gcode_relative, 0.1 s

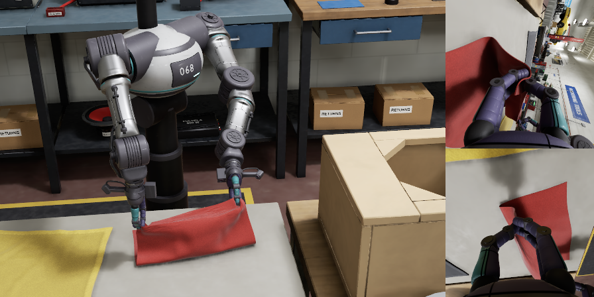R 338 -402 983, 0 0 -100, -60 80 0, 0, tips 0 -5 95, 8 -3 94, -8 -2 96. L 453 -216 983, 66 -67 -34, 24 -24 94, 0, tips 0 3 93, 8 5 94, -8 4 95. Camera 1204 -1132 1760, -57 67 -47, 77 64 -2

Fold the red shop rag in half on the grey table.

T1 G91 G1 X-7.5 Y5.6 Z-8.6 A0.0 B0.0 C0.0 S0.2
T2 G91 G1 X-3.5 Y2.6 Z-8.6 A2.1 B1.7 C-0.1 S0.0
